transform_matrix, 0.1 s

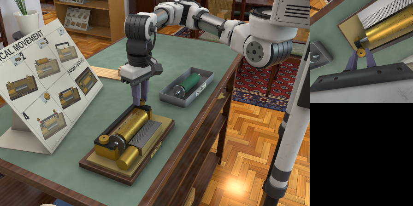R 553 208 937, 0 0 -100, 24 97 0, 24. Base. Camera 172 869 1391, 38 -76 -52, -89 -45 0
matrix: -0.972 0.235 0.005 0.553 0.235 0.972 -0.001 0.208 -0.005 0.001 -1.000 0.937; gripper: 0.024
base: 0.000 0.000 0.000

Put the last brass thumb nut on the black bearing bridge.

matrix: -0.724 0.690 0.004 0.552 0.690 0.724 -0.003 0.208 -0.005 0.001 -1.000 0.936; gripper: 0.000
